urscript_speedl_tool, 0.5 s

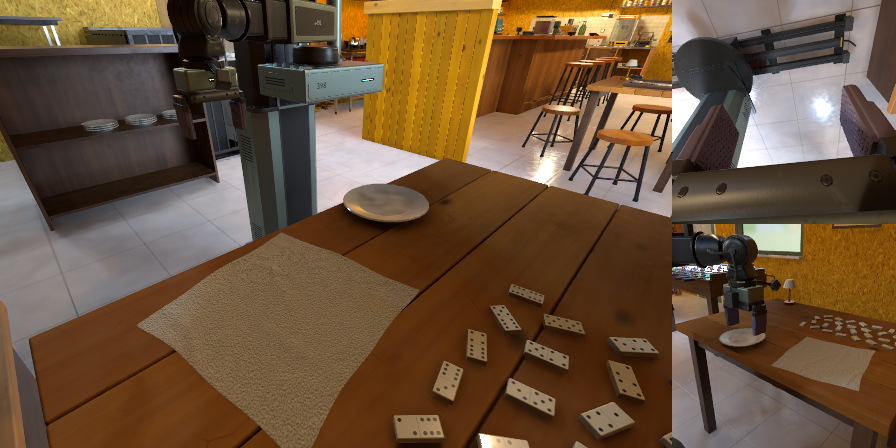R -235 158 647, 0 100 0, -71 0 -70, 94. Camera 359, 0 50 86, 100 -1 0

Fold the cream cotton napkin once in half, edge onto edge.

speedl(in_tool([0.038, 0.043, 0.000, 0.00, 0.00, -0.04]), a=5)
rq_move(27)
